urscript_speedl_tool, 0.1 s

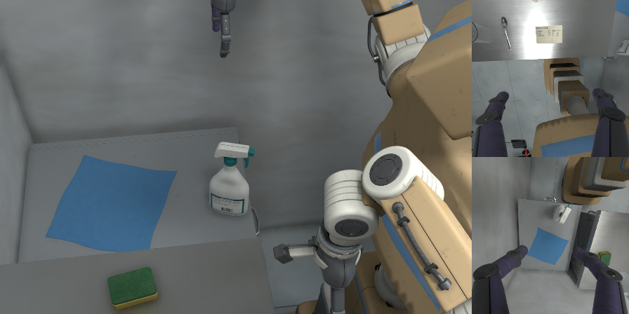R -8 821 967, -3 100 -5, 19 -4 -98, 70, tips 0 -43 146, 0 43 146. L 161 836 402, 0 100 0, -14 0 99, 126, tips 0 75 146, 0 -74 147. Camera 2074, 2 78 62, 100 -3 0

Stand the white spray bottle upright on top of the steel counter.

speedl(in_tool([0.065, -0.073, 0.018, -0.58, -0.52, -0.77]), a=5) # right
rq_move(114) # right
set_thumb([0.000, 0.000, 0.000]) # right
set_index([0.000, 0.000, 0.000]) # right
speedl(in_tool([-0.006, 0.001, -0.002, 0.00, 0.00, 0.00]), a=5) # left
rq_move(0) # left
set_thumb([0.000, 0.000, 0.000]) # left
set_index([0.000, 0.000, 0.000]) # left
